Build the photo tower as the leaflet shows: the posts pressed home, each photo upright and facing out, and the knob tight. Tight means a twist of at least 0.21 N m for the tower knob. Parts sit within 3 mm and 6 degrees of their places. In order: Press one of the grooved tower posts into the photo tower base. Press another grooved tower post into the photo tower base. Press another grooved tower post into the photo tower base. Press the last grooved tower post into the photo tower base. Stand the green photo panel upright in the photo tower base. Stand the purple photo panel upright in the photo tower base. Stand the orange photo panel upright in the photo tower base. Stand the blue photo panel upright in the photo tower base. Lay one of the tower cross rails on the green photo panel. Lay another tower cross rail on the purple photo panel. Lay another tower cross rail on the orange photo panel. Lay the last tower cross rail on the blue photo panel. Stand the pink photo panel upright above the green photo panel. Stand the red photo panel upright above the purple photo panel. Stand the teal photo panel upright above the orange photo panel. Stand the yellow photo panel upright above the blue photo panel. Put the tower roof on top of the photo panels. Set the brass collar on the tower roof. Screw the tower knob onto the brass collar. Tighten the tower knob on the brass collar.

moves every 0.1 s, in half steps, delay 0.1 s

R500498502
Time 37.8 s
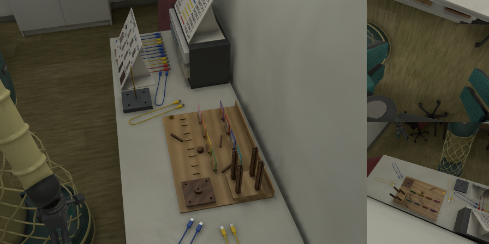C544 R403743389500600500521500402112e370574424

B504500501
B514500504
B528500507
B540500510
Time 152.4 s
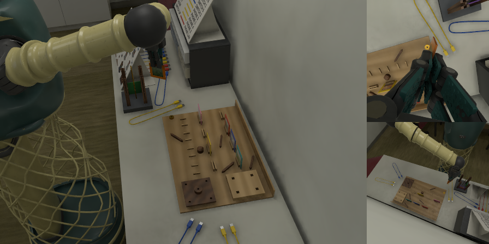C544 R456723584501600499532501595002e469617476

R428452547500464500500e495476548
R427460549500464500500e496480552
R425474549500464502500e499486559
R426494545500466502500e502494564
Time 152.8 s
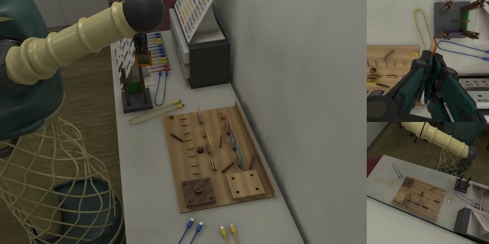C544 R441714594501600499505501600002e468612488

R438518539500470502500e507508561
R454538531500476500500e510520556
R471552520502482500500
R483560511502488500500
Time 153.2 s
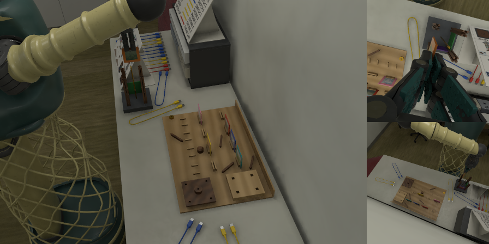C544 R428719602501600498484502599002e470615500

R489568504e515538526
R492572500e515542524
R498558500e511532517
R502538498500500500500
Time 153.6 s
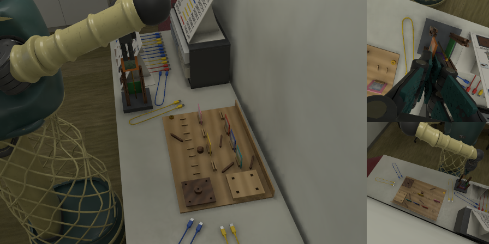C544 R426734602501600499480501598002e472623506

R500516500
hold
hold
R500500500
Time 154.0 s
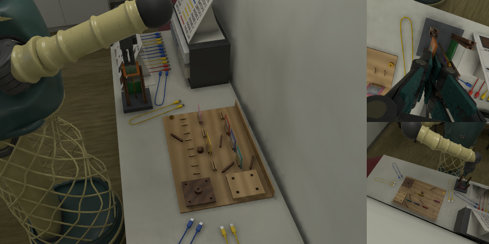C544 R426737602501600499480501598002e473624506

R500502500
R500508500
R500514502
R502516502
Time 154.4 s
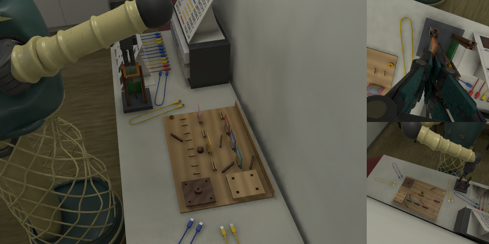C544 R426739602501600499480501598002e473625507

R503516503502500500500
R502514502
R500512500
Re502508500
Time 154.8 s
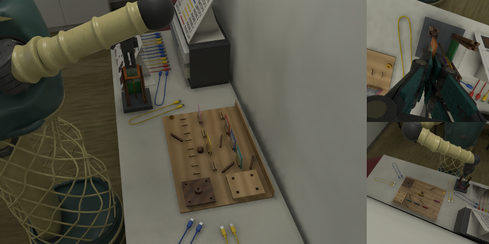C544 R427742603500600500480500598002e473627508

hold
hold
hold
R498512502
R498526502
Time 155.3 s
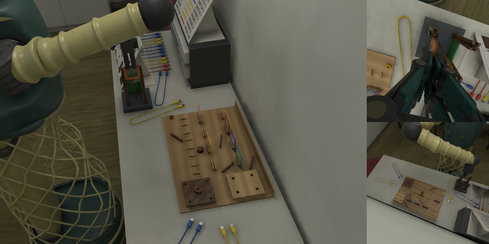C544 R427742603500600500480500598002e474628508

R500540502e508528512
R502548502e506534518
R500554502e509538516
R498558502e509540516
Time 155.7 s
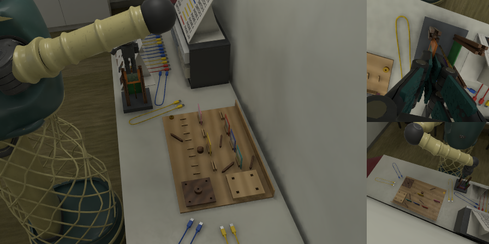C544 R427752603500600499480501598002e475635511

R500560502504500501500e508540510
R500560502506500501500e510542502
R501558504508500500500e511544498
R499558504506500499500e507544506
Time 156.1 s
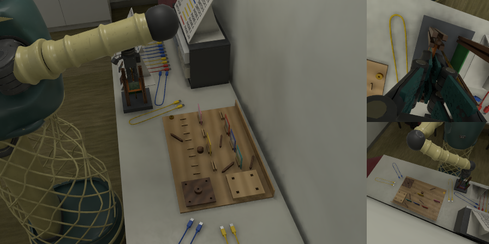C544 R427765603500600502480498598002e477644513

R499558504504500501500e507540506
R499556506504500501500e504544509
R499546506
R497538503
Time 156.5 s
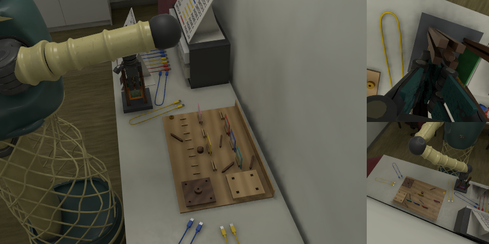C544 R427775603499600503480497598002e478650515

R499526504
R499518504
R499510504
hold
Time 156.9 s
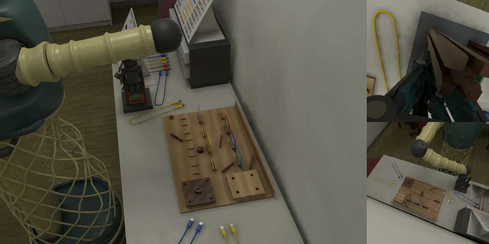C544 R427781603499600503480496598002e478654516

hold
hold
R499498504502500500514
R499498504502500500512
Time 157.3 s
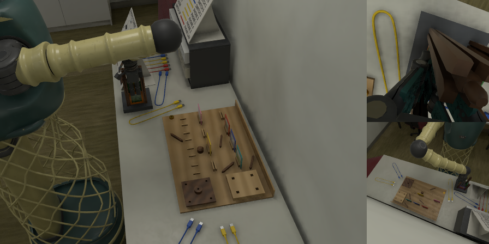C544 R427782603499600503480496598003e478655517

hold
hold
R500492498
R500480498e500492490
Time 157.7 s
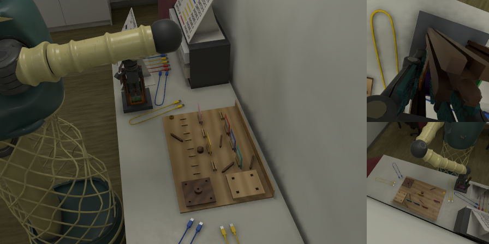C544 R427782603499600504480496598018e478654516

R500458500e499476485
R500432500e499454479
R500412502e495438476
R500402502e491432475
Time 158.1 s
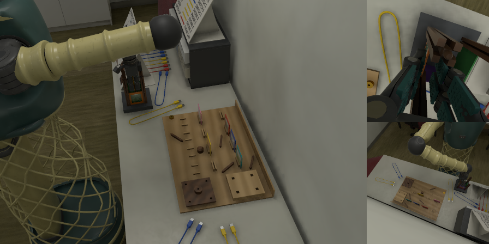C544 R427768603499600505480495598018e478645512

R497394503e487428475
R497386503e483422474
R500392500500500500522e485434466
R503404497500502500500e485444466
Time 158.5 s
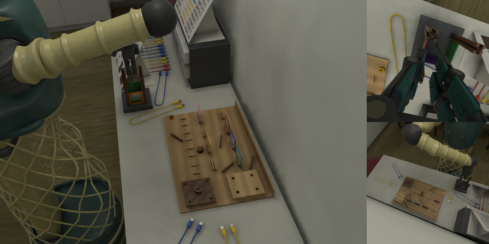C544 R427744603500600505480495598018e475630505

R510424490498506502500e488454464
R524438483498512502500e490464455
R541452472500518500500e491472442
R560466462500524500500e493482431
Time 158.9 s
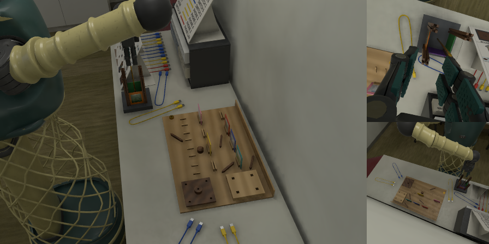C544 R432730600500600505489495599040e472621495

R574486453498530500500e498500428
R584512445498534502500
R587530442498534500500
R588534440498534500500e499520434
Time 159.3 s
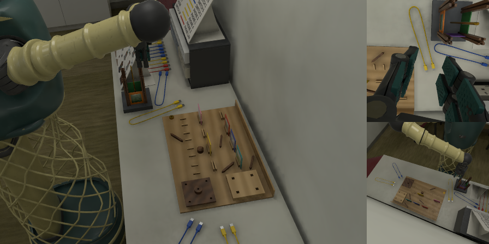C544 R450731588501600504513496599040e472622479

R587532442498534500500e498524436
R587534444498534500500e497522442
R587532444498536498500e496522448
R587528444498536498500e495520452
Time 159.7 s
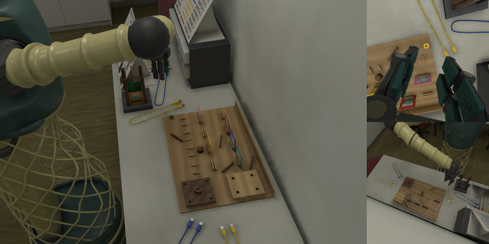C544 R469738576501600503539497592040e471628466

R587526444498534500500e494518454
R588524446498534500500e494518462
R589526444498534500500e494520462
R590528440500534500500e494522464
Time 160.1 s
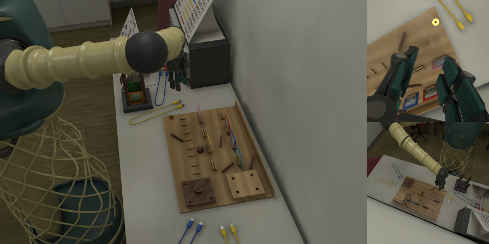C544 R489744563501600501561498579040e470633456

R590528440498534500500e495520468
R589524444498534498500e497520477
R588520446498534498500e497520477
R589520442500536500500
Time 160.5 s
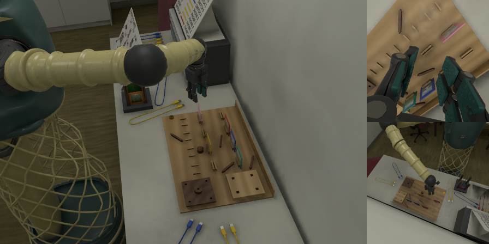C544 R506749552501600501578499563040e470636451

R589522442500536500500
R589522444498534500500e502522492
R586524446498532500500e505526497
R582528447498532500500e504526499
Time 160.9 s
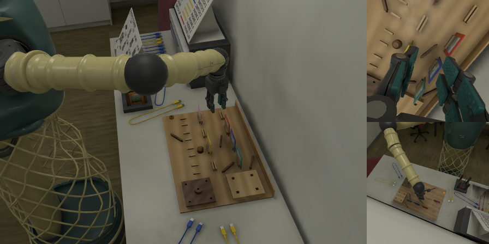C544 R528755538500600500593500537040e470643448

R569532456500530498500e507528504
R551544466500524498500e508528508
R534554479500516500500e511532515
R518564492498510500500e511536517
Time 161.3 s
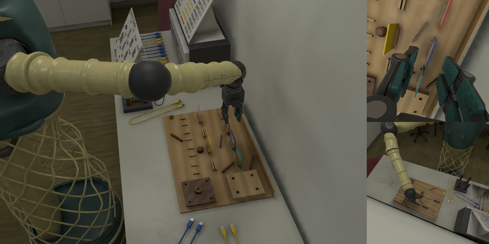C544 R541764530499600500598501519040e472650450

R509558498e509532514
R502542500
R500524500500500498500
R498510500
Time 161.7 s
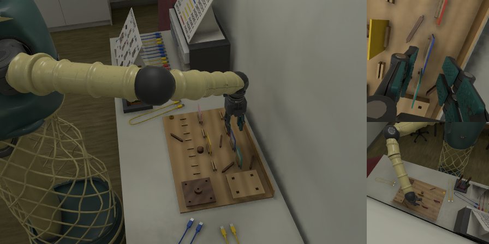C544 R542774529499600499598501517040e473655452

hold
R500498502
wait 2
R500506500
R500514500
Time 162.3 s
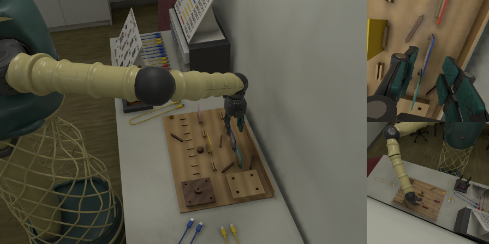C544 R542775529500600500598500517040e473655452

R500528502500498500500
R499538504
R500538502e503526505
R502530502
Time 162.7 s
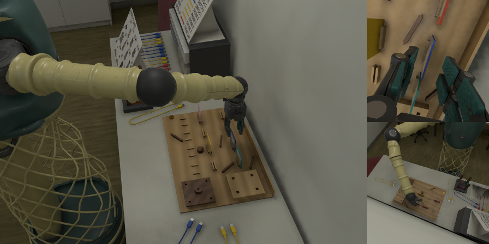C544 R542782530500600499598501518040e474660454

R498522500
R496516501
R498506502
hold
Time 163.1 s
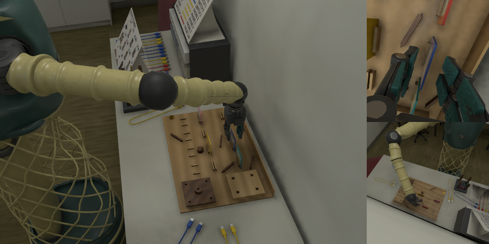C544 R542786530500600500598500518040e475662455

hold
R498500500500500500460
hold
hold
R500498502
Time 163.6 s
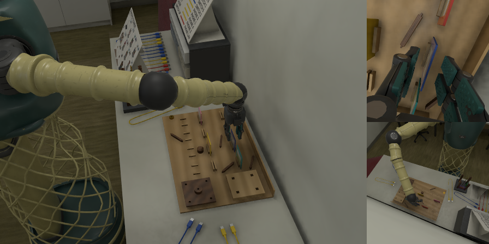C544 R542786529500600500598500518028e475662455

hold
hold
R500496502
R500490502
R498480502
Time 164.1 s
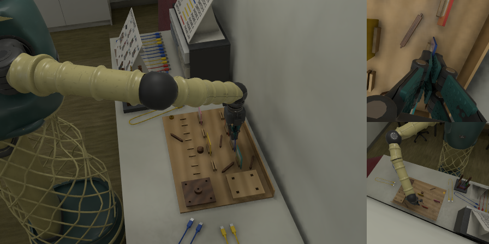C544 R542786530500600500598500518002e475661455

R496468499
R498466500
R500474500
R500486502
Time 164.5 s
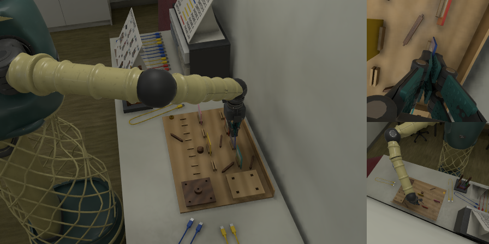C544 R542780529500600500598500518002e474657453

hold
hold
hold
hold
R500486500
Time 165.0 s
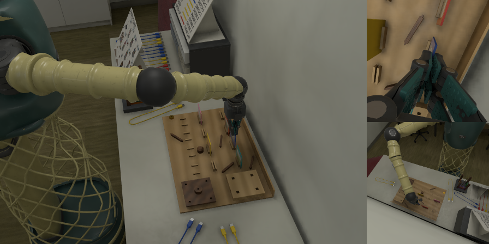C544 R542779530500600500598500518002e474657453

R500472500e495494487
R500452500e493480486
R500440502e491466488
R495436505e491464488
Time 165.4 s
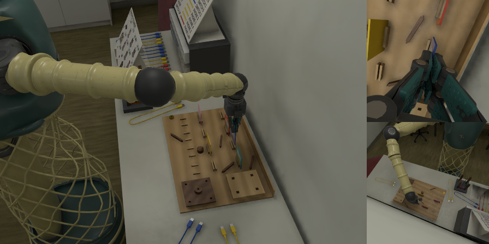C544 R542771529500600500598500518002e473652451

R486442509e491468488
R465444521e491468488
R441446536
R427452549
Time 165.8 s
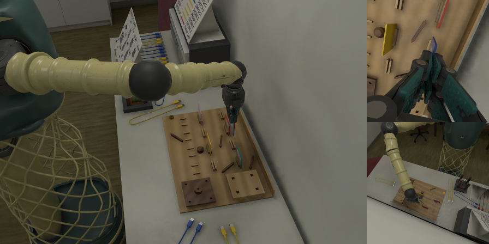C544 R537759533500600500598500518002e470644448

R422458556
R419466559e497470512
R417470559e499474514
R419470559e500472518
